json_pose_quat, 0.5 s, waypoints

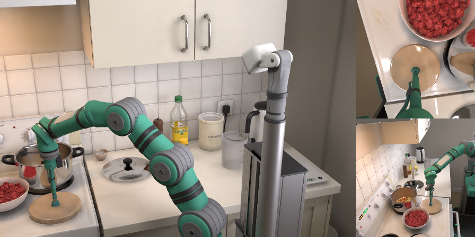R 476 -472 19, 0 0 -100, 0 -100 0, 0. Camera 459 1037 952, -28 -88 -37, -95 30 0
{"arm": {"position": [0.476, -0.472, 0.019], "rotation": [0.000, 1.000, -0.001, 0.001], "gripper": 0.000}}

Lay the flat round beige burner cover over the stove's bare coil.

{"arm": {"position": [0.477, -0.473, 0.018], "gripper": 0.040}}
